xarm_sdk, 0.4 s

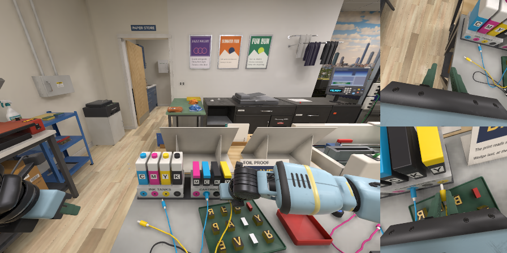R 572 -160 63, 50 0 -87, 0 -100 0, 13. L 413 320 205, 50 0 -87, 0 -100 -1, 33. Base. Head 0 22. Camera 170 0 539, 93 0 -38, 0 -100 0
right.set_servo_cartesian([571.9, -159.6, 63.1, -179.9, -30.1, -0.1])
right.set_gripper_position(101)
left.set_servo_cartesian([412.8, 320.5, 205.0, -179.6, -30.1, -0.4])
left.set_gripper_position(255)
base.move(0.0, 0.0, 0.0)
head.move(0.0, 22.2)

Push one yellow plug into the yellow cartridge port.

right.set_servo_cartesian([572.6, -160.6, 38.2, -179.8, -30.1, -0.1])
right.set_gripper_position(4)
left.set_servo_cartesian([412.7, 320.5, 204.4, -179.6, -30.0, -0.4])
head.move(0.0, 22.1)
